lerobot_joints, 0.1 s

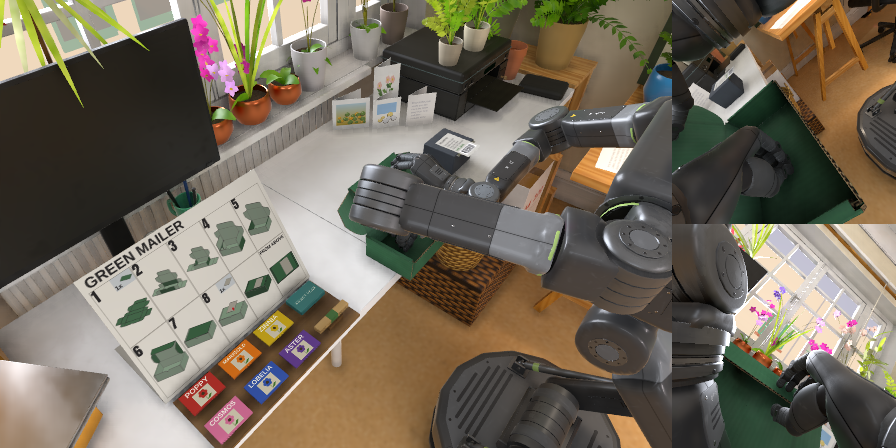R joints 61 23 -96 107 -36 -87 98, 533 -19 897, 81 1 -59, 58 1 81, 25, tips 15 28 124, 22 66 125, 3 70 127, -13 62 121, -27 62 109. L joints 97 20 -136 85 -34 23 111, 454 47 749, 0 6 -100, 0 100 6, 0, tips 14 -56 117, 21 -48 122, 4 -52 122, -12 -59 122, -28 -61 109. Torso joints 271. Base. Camera 52 760 1609, 48 -54 -69, -76 -65 -2
{"right_j1.pos": 60.6, "right_j2.pos": 23.2, "right_j3.pos": -95.6, "right_j4.pos": 106.8, "right_j5.pos": -36.1, "right_j6.pos": -87.0, "right_j7.pos": 97.6, "right_grip.pos": 26, "right_thumb_x.pos": 14.9, "right_thumb_y.pos": 28.1, "right_thumb_z.pos": 124.0, "right_index_x.pos": 22.0, "right_index_y.pos": 66.1, "right_index_z.pos": 125.5, "right_middle_x.pos": 2.7, "right_middle_y.pos": 70.1, "right_middle_z.pos": 127.2, "right_ring_x.pos": -13.2, "right_ring_y.pos": 62.1, "right_ring_z.pos": 121.3, "right_little_x.pos": -27.2, "right_little_y.pos": 61.9, "right_little_z.pos": 109.3, "left_j1.pos": 97.5, "left_j2.pos": 19.5, "left_j3.pos": -136.1, "left_j4.pos": 85.2, "left_j5.pos": -34.4, "left_j6.pos": 22.6, "left_j7.pos": 111.0, "left_grip.pos": 0, "left_thumb_x.pos": 13.9, "left_thumb_y.pos": -55.8, "left_thumb_z.pos": 117.0, "left_index_x.pos": 21.4, "left_index_y.pos": -48.2, "left_index_z.pos": 121.8, "left_middle_x.pos": 3.5, "left_middle_y.pos": -51.6, "left_middle_z.pos": 122.2, "left_ring_x.pos": -12.5, "left_ring_y.pos": -59.1, "left_ring_z.pos": 121.5, "left_little_x.pos": -27.8, "left_little_y.pos": -60.9, "left_little_z.pos": 108.9, "t1.pos": 270.6, "forward.pos": 0.0, "left.pos": 0.0, "turn_left.pos": 0.0}

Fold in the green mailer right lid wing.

{"right_j1.pos": 59.9, "right_j2.pos": 22.9, "right_j3.pos": -94.9, "right_j4.pos": 105.8, "right_j5.pos": -33.3, "right_j6.pos": -86.0, "right_j7.pos": 97.3, "right_grip.pos": 31, "right_thumb_x.pos": 14.9, "right_thumb_y.pos": 23.6, "right_thumb_z.pos": 124.0, "right_index_x.pos": 20.9, "right_index_y.pos": 70.9, "right_index_z.pos": 124.4, "right_middle_x.pos": 4.8, "right_middle_y.pos": 69.3, "right_middle_z.pos": 123.0, "right_ring_x.pos": -12.1, "right_ring_y.pos": 70.1, "right_ring_z.pos": 121.2, "right_little_x.pos": -27.0, "right_little_y.pos": 71.1, "right_little_z.pos": 109.1, "left_j1.pos": 96.8, "left_j2.pos": 19.5, "left_j3.pos": -136.2, "left_j4.pos": 84.7, "left_j5.pos": -34.5, "left_j6.pos": 22.7, "left_j7.pos": 110.7, "left_grip.pos": 8, "left_thumb_x.pos": 15.0, "left_thumb_y.pos": -35.0, "left_thumb_z.pos": 124.7, "left_index_x.pos": 21.8, "left_index_y.pos": -58.2, "left_index_z.pos": 125.4, "left_middle_x.pos": 3.2, "left_middle_y.pos": -58.0, "left_middle_z.pos": 125.7, "left_ring_x.pos": -12.9, "left_ring_y.pos": -59.6, "left_ring_z.pos": 122.6, "left_little_x.pos": -28.0, "left_little_y.pos": -60.2, "left_little_z.pos": 108.9, "t1.pos": 270.2, "forward.pos": 0.0, "left.pos": 0.0, "turn_left.pos": 0.0}
